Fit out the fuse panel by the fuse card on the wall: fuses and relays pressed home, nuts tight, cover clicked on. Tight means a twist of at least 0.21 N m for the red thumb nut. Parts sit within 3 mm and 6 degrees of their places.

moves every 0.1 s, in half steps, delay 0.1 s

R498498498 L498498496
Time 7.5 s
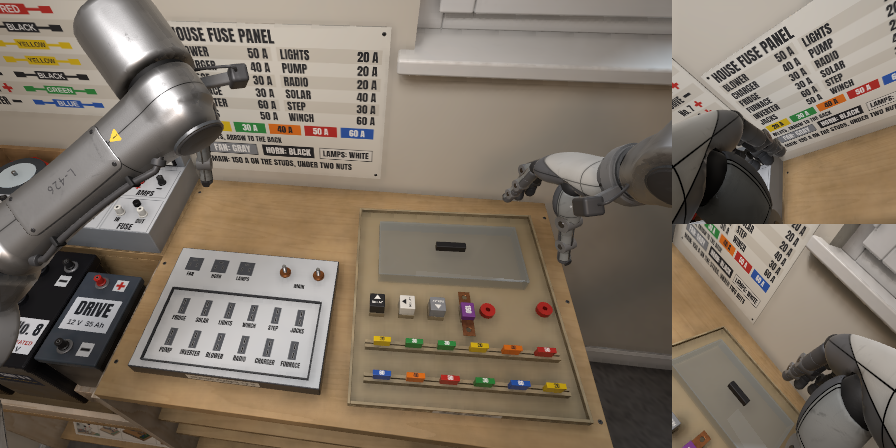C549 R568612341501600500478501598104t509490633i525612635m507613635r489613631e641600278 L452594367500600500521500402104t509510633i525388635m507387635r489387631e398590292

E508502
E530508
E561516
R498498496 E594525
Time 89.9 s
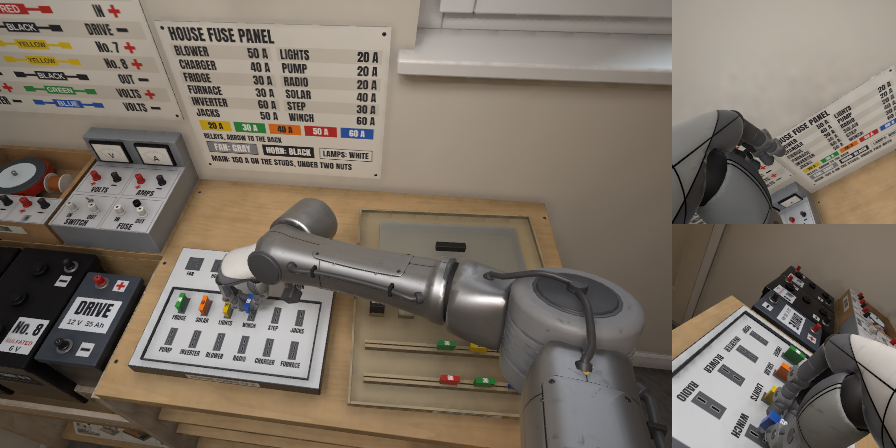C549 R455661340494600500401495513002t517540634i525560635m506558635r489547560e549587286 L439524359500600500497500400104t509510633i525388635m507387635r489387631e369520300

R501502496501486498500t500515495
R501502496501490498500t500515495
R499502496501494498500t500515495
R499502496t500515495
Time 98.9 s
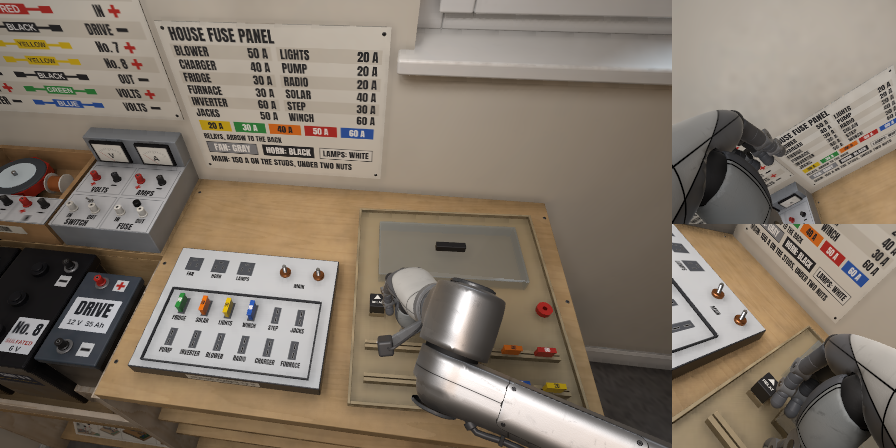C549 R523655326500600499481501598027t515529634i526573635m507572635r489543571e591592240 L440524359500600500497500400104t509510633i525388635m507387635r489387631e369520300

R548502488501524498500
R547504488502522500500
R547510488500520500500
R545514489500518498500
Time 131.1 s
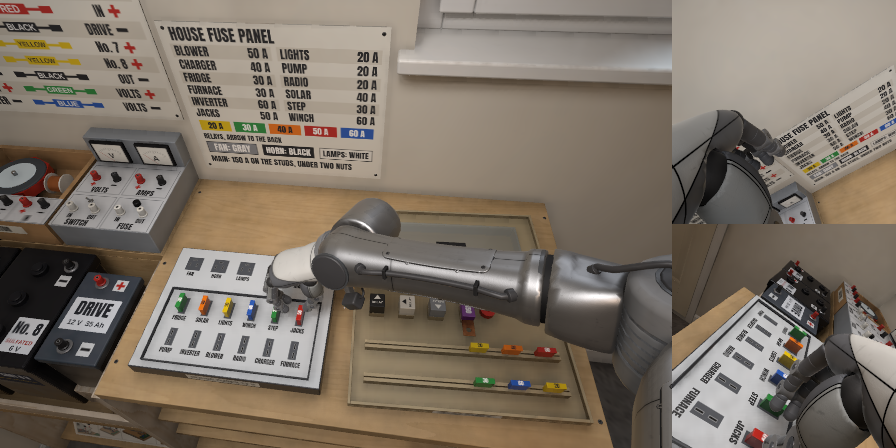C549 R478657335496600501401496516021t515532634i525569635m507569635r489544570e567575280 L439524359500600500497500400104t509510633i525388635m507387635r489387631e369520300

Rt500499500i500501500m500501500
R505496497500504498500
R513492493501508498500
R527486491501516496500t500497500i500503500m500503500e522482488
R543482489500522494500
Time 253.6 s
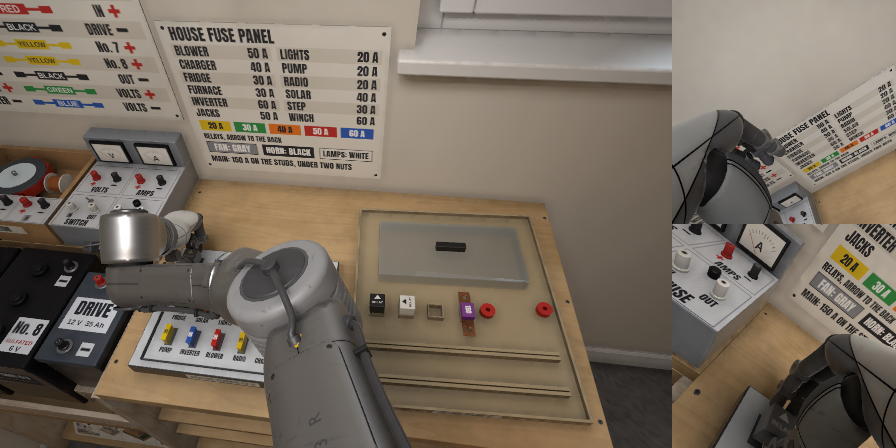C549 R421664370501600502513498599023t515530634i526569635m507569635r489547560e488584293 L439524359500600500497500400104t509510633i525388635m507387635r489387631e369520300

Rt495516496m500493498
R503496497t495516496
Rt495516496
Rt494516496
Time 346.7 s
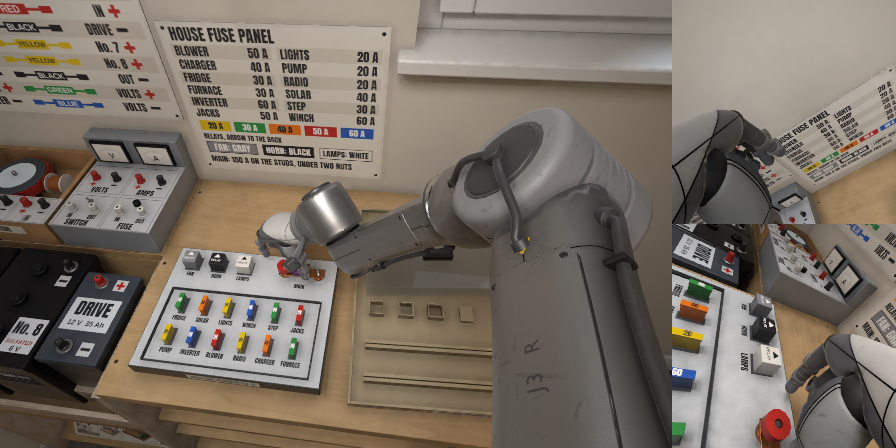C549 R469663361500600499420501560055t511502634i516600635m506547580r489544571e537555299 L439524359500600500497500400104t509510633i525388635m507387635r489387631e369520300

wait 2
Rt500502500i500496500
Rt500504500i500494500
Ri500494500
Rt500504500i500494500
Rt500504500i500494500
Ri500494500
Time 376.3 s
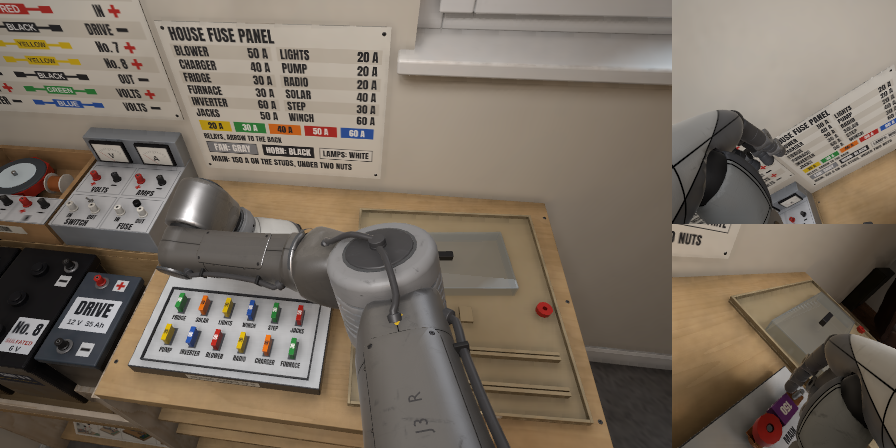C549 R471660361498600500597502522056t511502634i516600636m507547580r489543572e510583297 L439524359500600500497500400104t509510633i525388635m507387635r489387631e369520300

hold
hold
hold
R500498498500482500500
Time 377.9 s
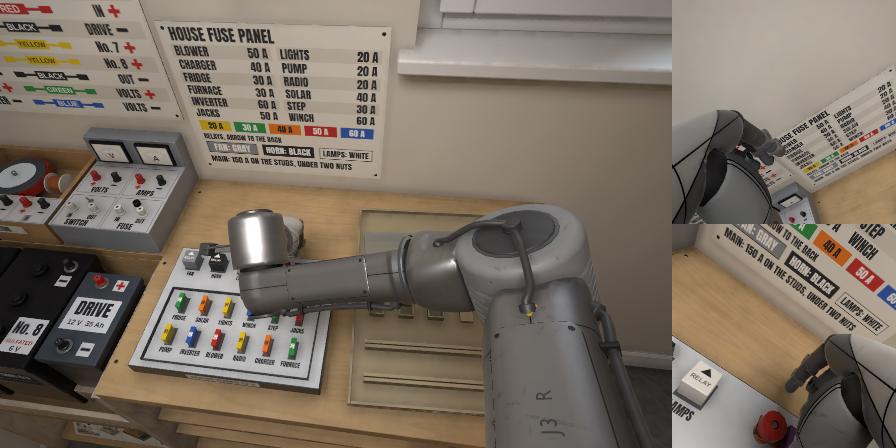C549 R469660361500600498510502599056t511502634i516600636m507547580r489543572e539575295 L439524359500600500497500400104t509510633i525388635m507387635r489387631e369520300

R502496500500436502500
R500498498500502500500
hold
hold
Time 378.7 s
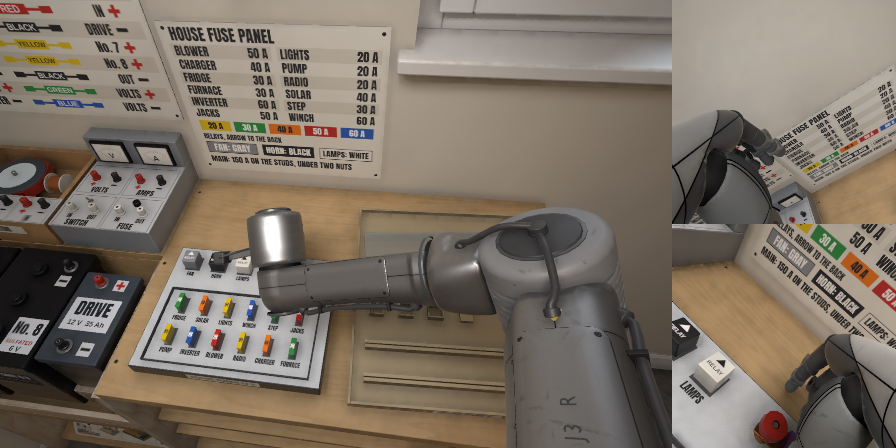C549 R469661361499600498493502600056t511502634i516600636m507547580r489543572e544575293 L439524359500600500497500400104t509510633i525388635m507387635r489387631e369520300

R500496498500506500500t499493500i500508500
R500498498500508500500t499491500i500509499
R500498498500508500500t499492499i500507498
R500498498500508500500
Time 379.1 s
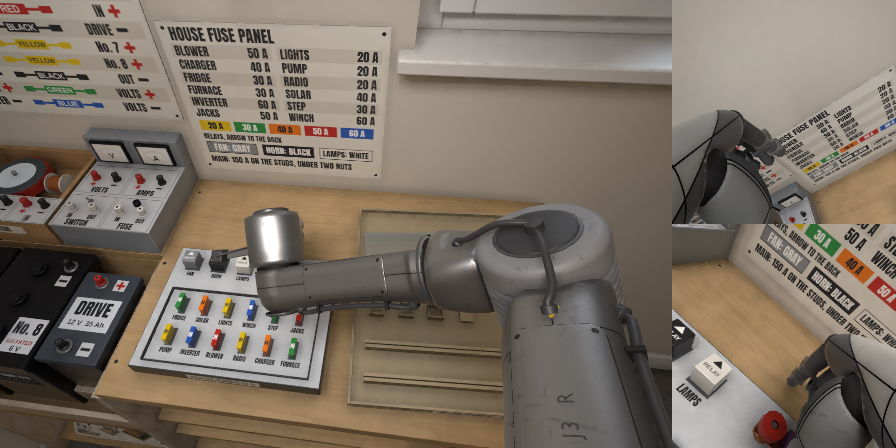C549 R469660361499600498497502600069t509493634i516610635m507547580r489543572e543574294 L439524359500600500497500400104t509510633i525388635m507387635r489387631e369520300

R499498496500508500500i500503499
R499498496500510500500t500499500
R499498496500510500500
R500498498502508500500
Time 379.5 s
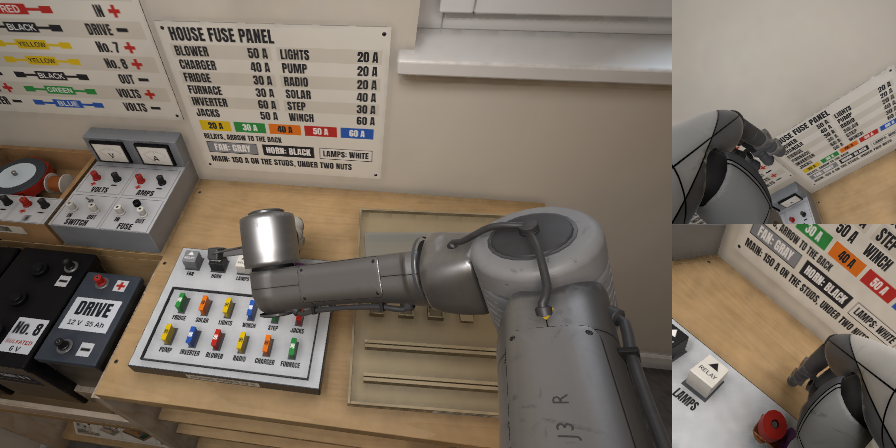C549 R469660361499600497504503600073t509489633i516610635m507547580r489543572e542575294 L439524359500600500497500400104t509510633i525388635m507387635r489387631e369520300

hold
R500498498500502500500
hold
hold
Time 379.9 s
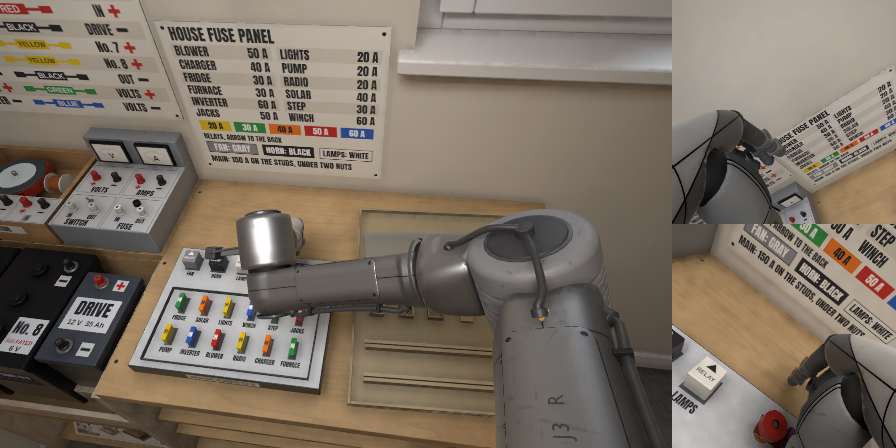C549 R469661361499600498507502600073t509490633i516610635m507547580r489543572e541576294 L439524359500600500497500400104t509510633i525388635m507387635r489387631e369520300

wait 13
R500498498500490500500
R500498498500470500500
R500498498500456500500
R501498498500450502500
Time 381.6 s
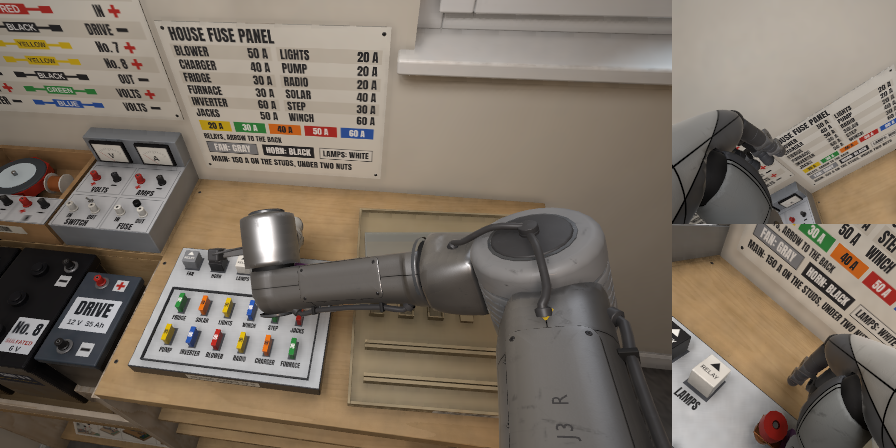C549 R469660361499600498497502600073t509490633i516610635m507547580r489543572e543575293 L439524359500600500497500400104t509510633i525388635m507387635r489387631e369520300

R502498500500450502500
R502498500500450502500
R501498498500452500500
R500496498500452500500
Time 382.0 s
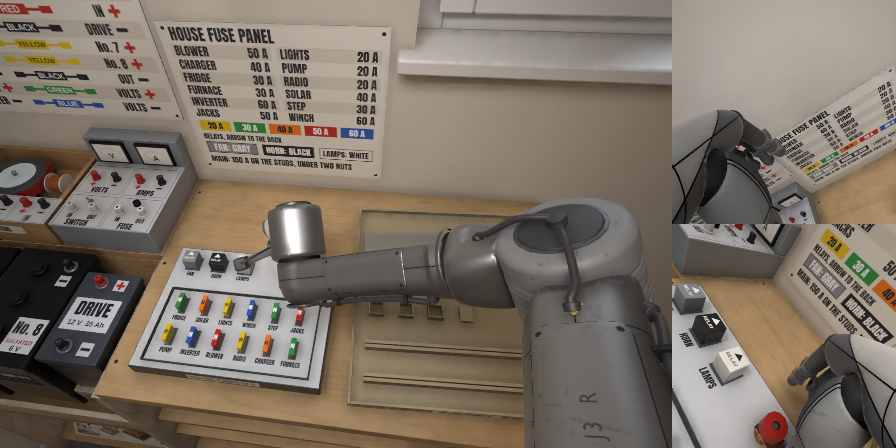C549 R469661361500600498462502592073t509490633i516610635m507547580r489543572e547571293 L439524359500600500497500400104t509510633i525388635m507387635r489387631e369520300

R500498498500450502500
R500496498500462502500
R500496498500482500500
hold
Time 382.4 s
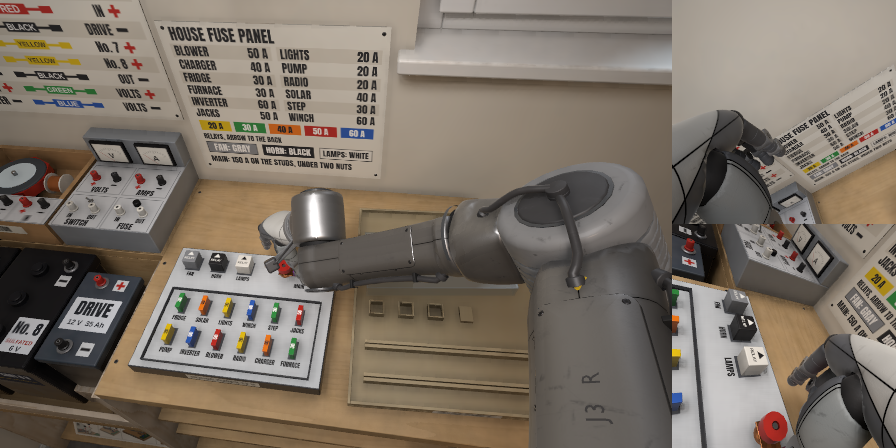C549 R469661361501600498434502575073t509490633i516610635m507547580r489543572e546563295 L439524359500600500497500400104t509510633i525388635m507387635r489387631e369520300

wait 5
Rt501506501i500497501
Rt501507501i500495501
Ri500496500
Rt501504500i500497500
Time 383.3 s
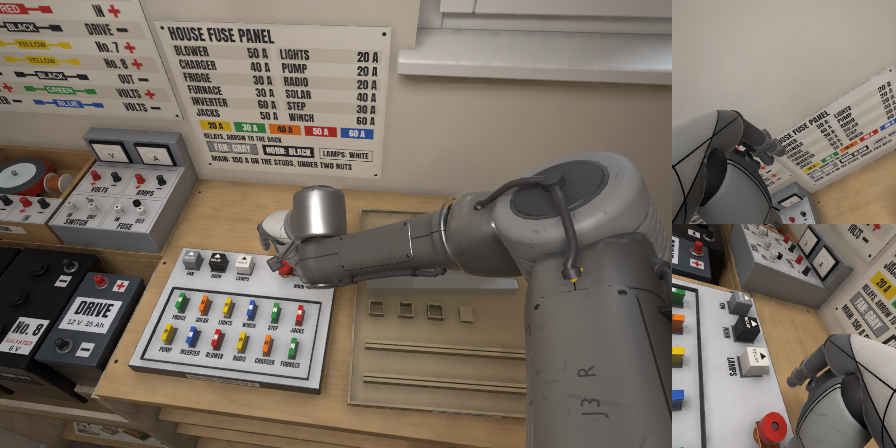C549 R469660361501600498433502574066t509495634i516607636m507547580r489543572e545562295 L439524359500600500497500400104t509510633i525388635m507387635r489387631e369520300

Rt501504500i500497500
Ri500496500
Rt501504500i500496500
Rt501504500i500497500
Rt501504500i500496500
Rt501504500
Rt501504500i500497500
Rt501504500i500497500
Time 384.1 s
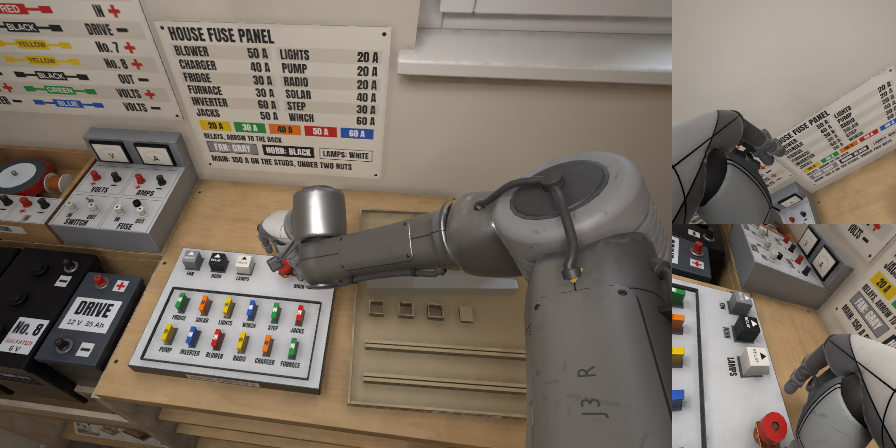C549 R469660361501600498433502574050t511506634i517597636m507547580r489543572e545562295 L439524359500600500497500400104t509510633i525388635m507387635r489387631e369520300

Rt501504500i500497500
Rt501504500i500497500
Rt501504500i500496500
Rt501504500
Ri500496500
Rt501503500i500496500
Rt500503500i499496500
Ri499496500
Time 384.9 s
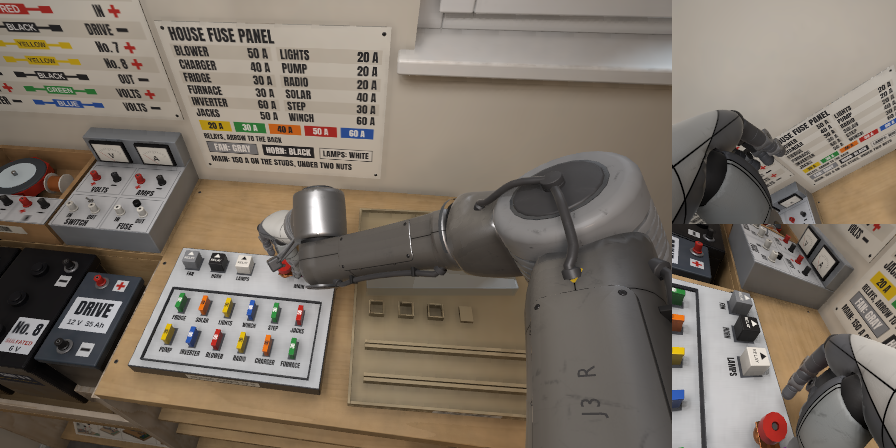C549 R469660361501600498433502574039t512513634i517589636m507547580r489543572e545562295 L439524359500600500497500400104t509510633i525388635m507387635r489387631e369520300

Ri500495500
Rt500501500i500495500
Rt500502500i500494500
Rt500502500i500494500
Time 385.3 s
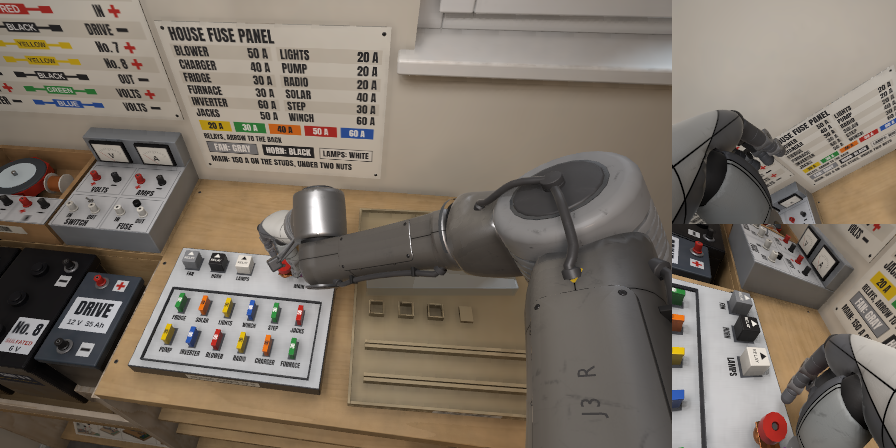C549 R469660361501600498433502574033t513516634i516584636m507547580r489543572e545562295 L439524359500600500497500400104t509510633i525388635m507387635r489387631e369520300

Rt500503500i500494500
Rt500503500i500493499
Rt501504500i500493499
Rt501504500i500494500
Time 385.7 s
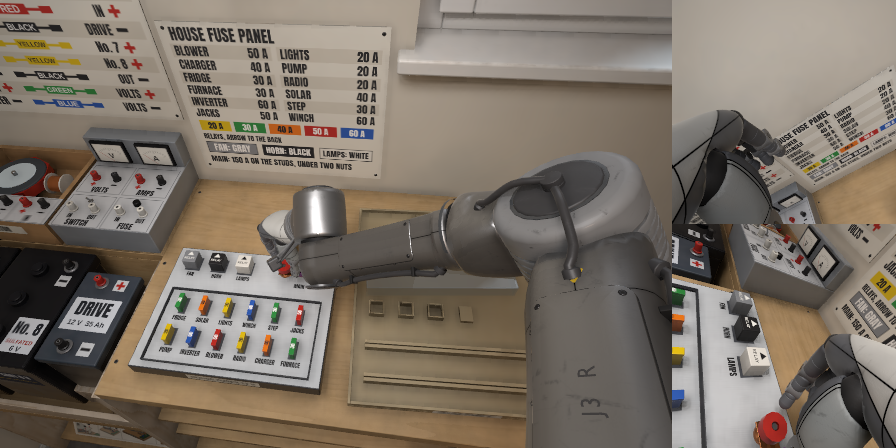C549 R469660361501600498433502574027t513518634i516577636m507547580r489543572e545562295 L439524359500600500497500400104t509510633i525388635m507387635r489387631e369520300

Rt501504500
Rt501504500i500496500
Rt501504500i500494500
Rt501504500i500494500
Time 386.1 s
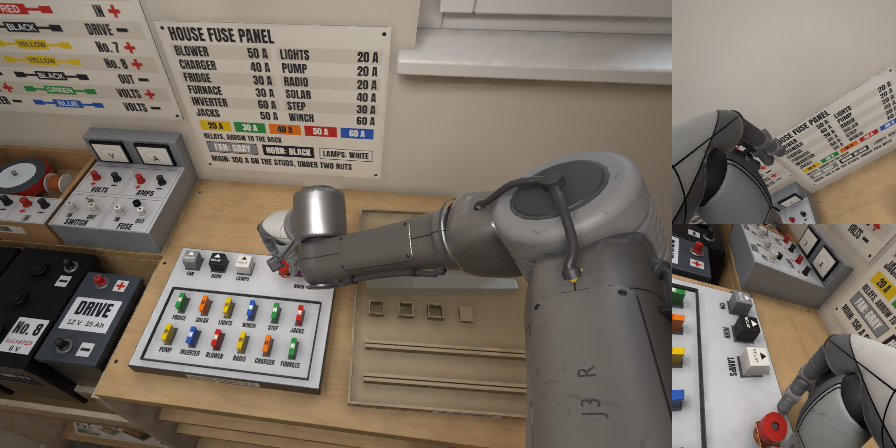C549 R469660361501600498433502574020t514523634i517571636m507547580r489543572e545562295 L439524359500600500497500400104t509510633i525388635m507387635r489387631e369520300

Rt500504500i500495500
Rt501504500i500500499
Rt501504500
Rt501504500
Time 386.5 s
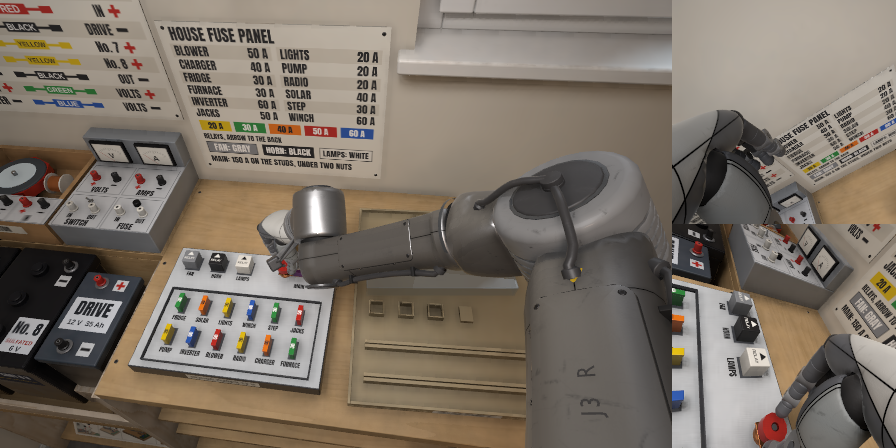C549 R469660361501600498433502574013t515528634i516567636m507547580r489543572e545562295 L439524359500600500497500400104t509510633i525388635m507387635r489387631e369520300

Rt501504500i500501500
Rt501504500i500501500
Rt501504500i500501500
Rt501504500
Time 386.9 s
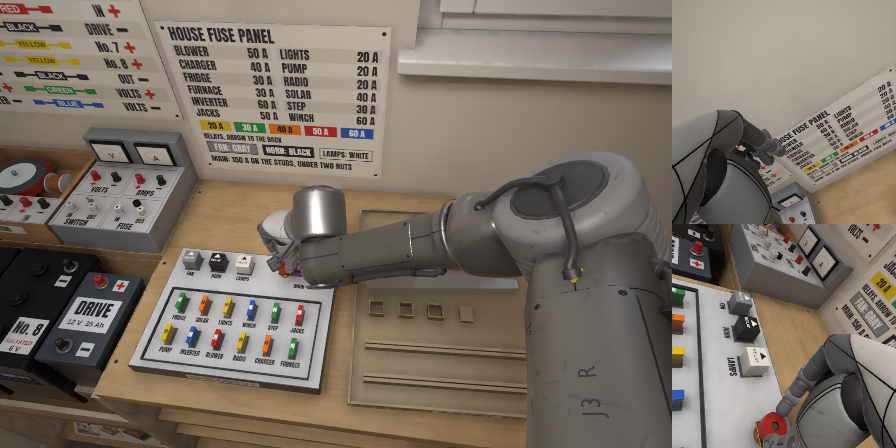C549 R469660361501600498433502574008t516533634i517568635m507547581r489543572e545562295 L439524359500600500497500400104t509510633i525388635m507387635r489387631e369520300

Ri499502500
Rt500503500
Rt500503500
Rt501503500
R499498496t501504500i500501500
hold
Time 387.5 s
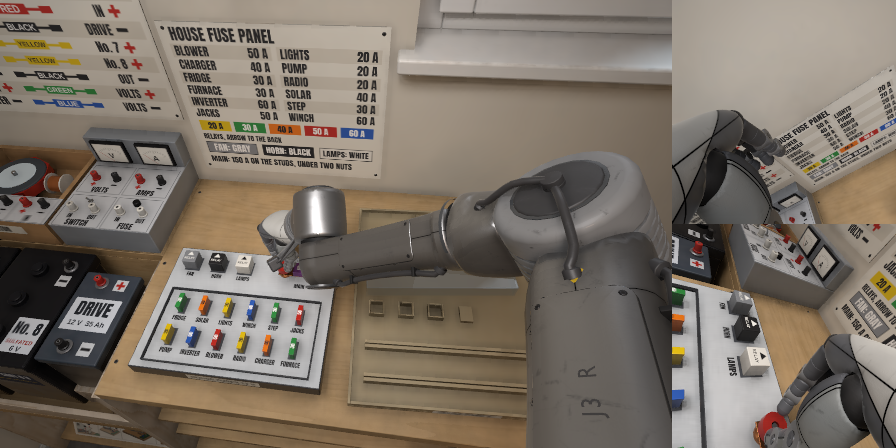C549 R469660361501600498433502574004t516538634i516570635m507547581r489543572e545562295 L439524359500600500497500400104t509510633i525388635m507387635r489387631e369520300

Rt501503500
Rt501504500i500502500
hold
Rt501504500
Rt500501499
Rt500505498i500496499m500500498r500500499
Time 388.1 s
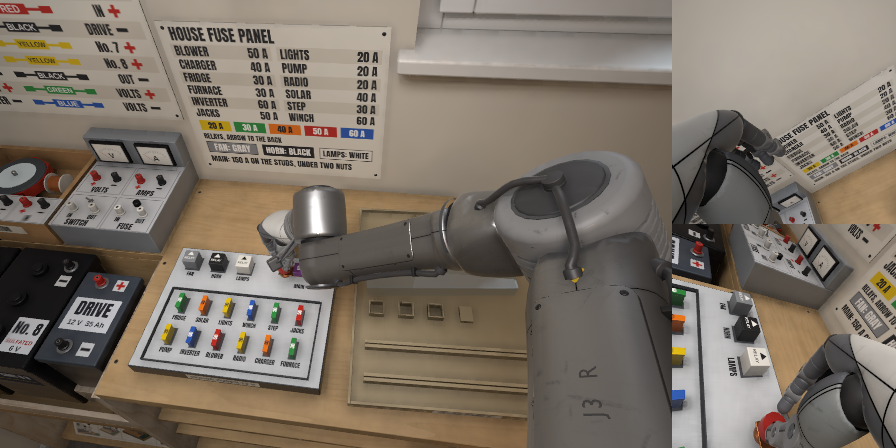C549 R469660361501600498433502574001t517542635i517571635m507547581r489543572e545562295 L439524359500600500497500400104t509510633i525388635m507387635r489387631e369520300

Rt501508497i501492499m500500496r500500497
Rt501508497
R499498496t501508497m500500497r500500497
Rt500508498m500500497r500500497
Rt500508498i500497499m500500497r500500497
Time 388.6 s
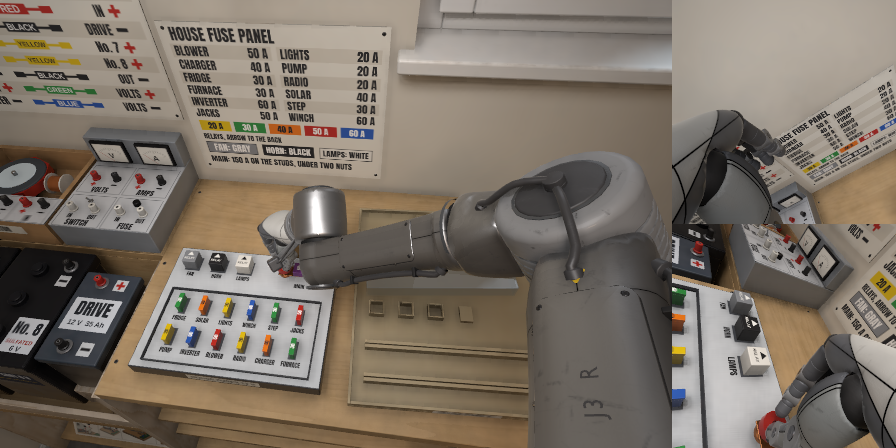C549 R469660361501600498433502574000t517542634i517567635m507547576r489543568e545562295 L439524359500600500497500400104t509510633i525388635m507387635r489387631e369520300

Rt500508498m500500497r500500497
Rt500507498m500500497r500501497
R500498498m500500497r500501497
Rm500500497r500501497
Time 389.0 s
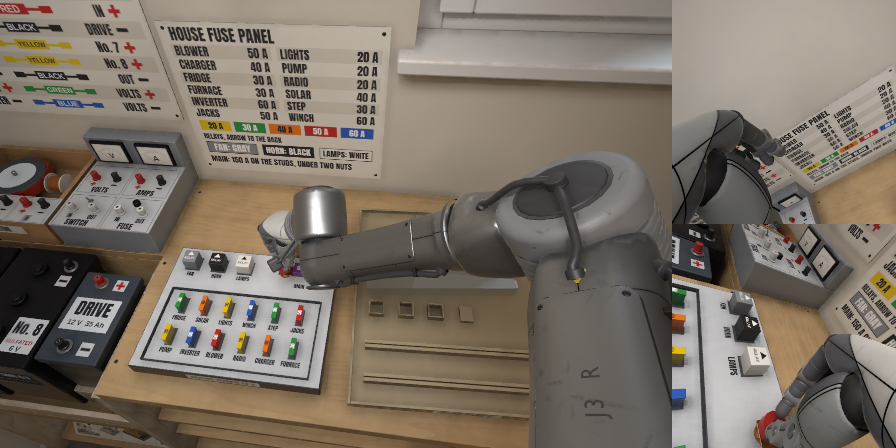C549 R469660361501600498433502574000t517543634i517567635m507547573r489544565e545562295 L439524359500600500497500400104t509510633i525388635m507387635r489387631e369520300

Rt500507497m500500497
Rt500507497m500501497r500501498
Rt500507498
Rt500507498r500501499
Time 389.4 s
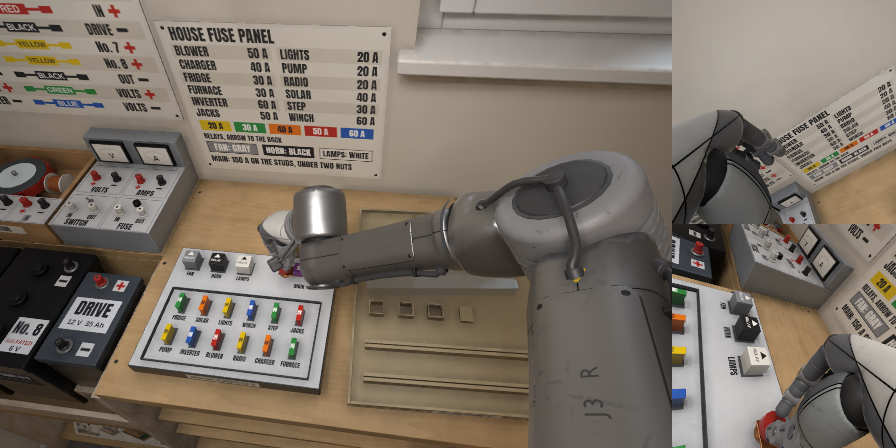C549 R469660361501600498432502574000t517543634i517567635m507548568r489545561e545562295 L439524359500600500497500400104t509510633i525388635m507387635r489387631e369520300

Rt500507498r500501499
hold
hold
R499498496
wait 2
Rt500507498
Rt500507498
Rt500507498
Rt500507498
Rt500507498
hold
Rt500507497
Rt500507497
Rt500507498
Rt500507498
Rt500507498
Rt500507498
R500498498t500507498
Rt500507498
Rt500507497
Rt500507497
Rt500507497
Rt500507498
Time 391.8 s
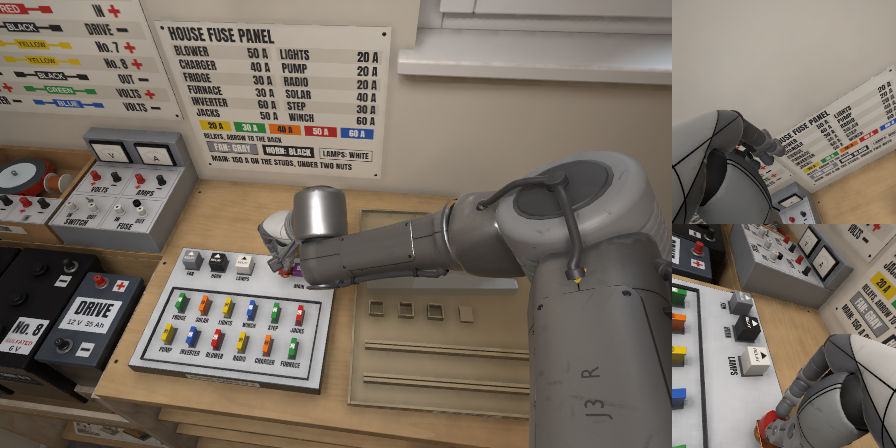C549 R469660361501600498432502574000t517543634i517567635m507548568r489546560e545562295 L439524359500600500497500400104t509510633i525388635m507387635r489387631e369520300

Rt500507498
Rt500507498
Rt500507498
Rt500507498
Rt500507498
Rt500507498
R499498496500510500500t500507497
R499498496500530500500t500507497
R499500496500546500500t500507497
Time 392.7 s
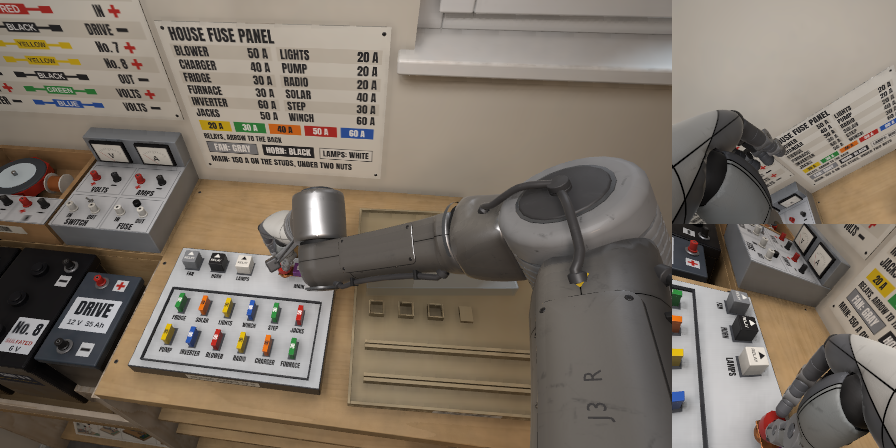C549 R469660361501600498437502577000t518544634i517567634m507548568r489546560e546563295 L439524359500600500497500400104t509510633i525388635m507387635r489387631e369520300

R501500496500552500500t500503499m500500501r500500501
R501500496500554500500t499502500i500498500
R500498498500500500500t499502500
Rt499502500m500501500
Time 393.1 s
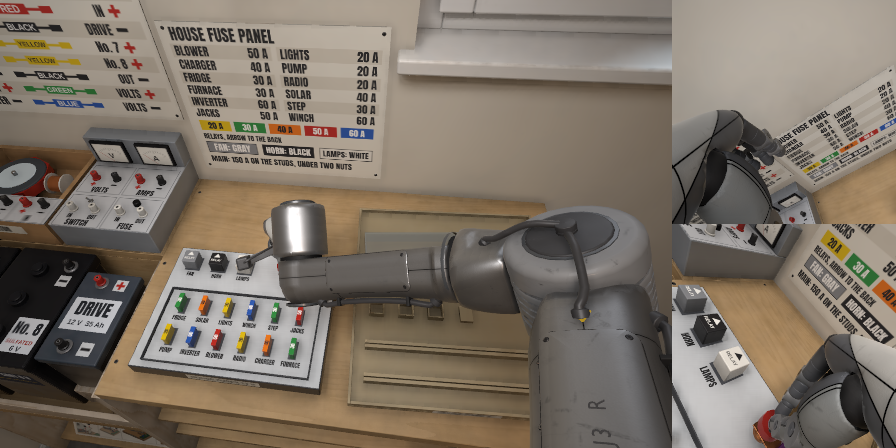C549 R469660361499600497466503594000t519550632i517564634m507548568r489546561e548573292 L439524359500600500497500400104t509510633i525388635m507387635r489387631e369520300

Rt499503499i500497499r500500499
Rt500503499m500500499
Rt500503499
Rt499502499
Rt498495502i500503501m500500501r500500501
Rt494471505i498522504m500498504r500498505
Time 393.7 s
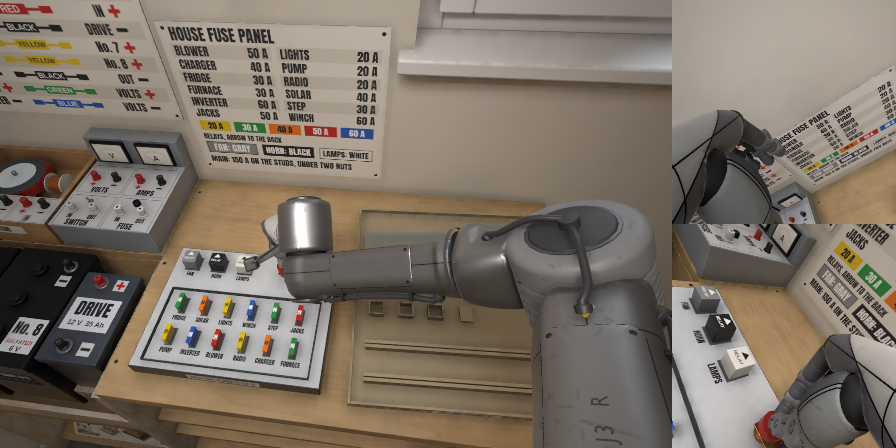C549 R469660361500600497456503590000t519550632i517564634m507548568r489546560e548571292 L439524359500600500497500400104t509510633i525388635m507387635r489387631e369520300

R500498498t492454504i497542502m500497508r500498509
Rt492449499i499541500m500499511r500500508
Rt494464496i501527496m500501508r500499506
Rm500501505r500499503
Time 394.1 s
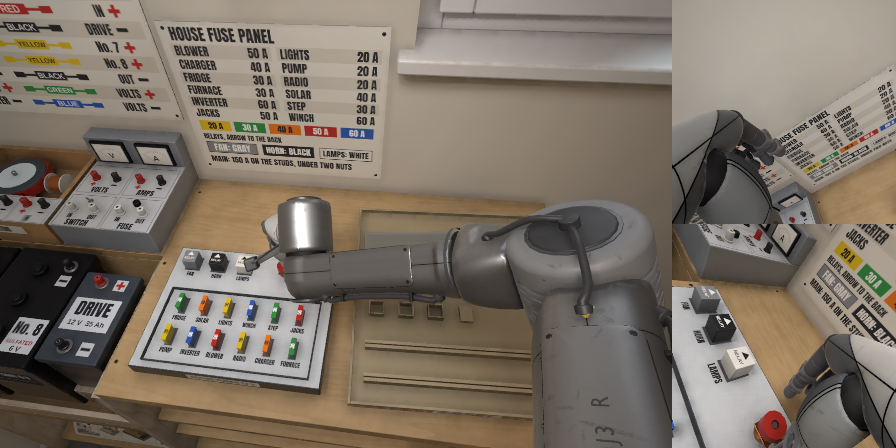C549 R469660361500600497456503590049t511508637i515601637m507546575r489544568e548571292 L439524359500600500497500400104t509510633i525388635m507387635r489387631e369520300

hold
Rr500500501
hold
hold
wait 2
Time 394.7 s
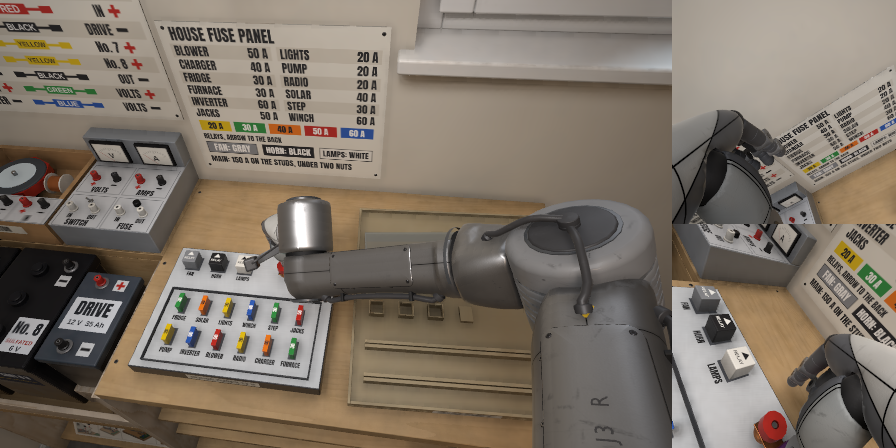C549 R469660361500600497456503590072t509490633i516609635m507547580r489544571e548571292 L439524359500600500497500400104t509510633i525388635m507387635r489387631e369520300

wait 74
R500498498500498500500
hold
R500498498500498500500
R500498498
hold
